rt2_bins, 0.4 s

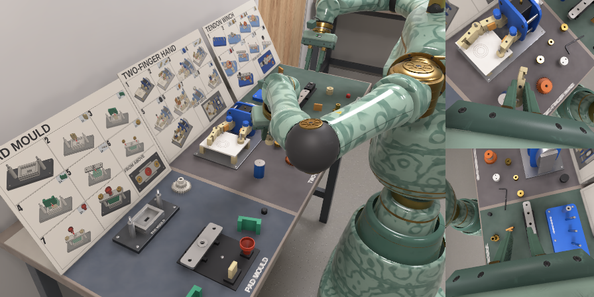R 429 -206 949, -2 46 -89, 100 2 -1, 30. L 411 215 911, 25 -36 -90, -82 -58 0, 13. Base. Camera 67 1093 1539, 40 -71 -58, -87 -49 0

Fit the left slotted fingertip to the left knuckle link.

0 80 169 105 134 127 154 186 138 127 130 129 127 180 255 128 128 128
